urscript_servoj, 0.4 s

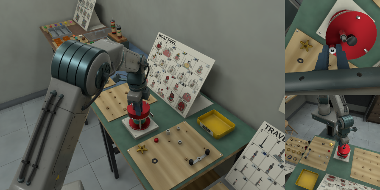R joints -34 37 18 89 -13 57 -87, 446 406 123, 0 0 -100, 60 80 -1, 14. Torso joints 481. Camera 266 -257 731, 23 76 -61, 94 -33 -5
servoj([-0.5944, 0.6387, 0.3163, 1.5536, -0.2238, 0.9911, -1.5269])
rq_move(223)
set_torso([0.481])

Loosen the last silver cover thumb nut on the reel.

servoj([-0.4682, 0.6717, 0.5070, 1.5508, -0.3580, 1.0194, -2.2935])
rq_move(255)
set_torso([0.480])
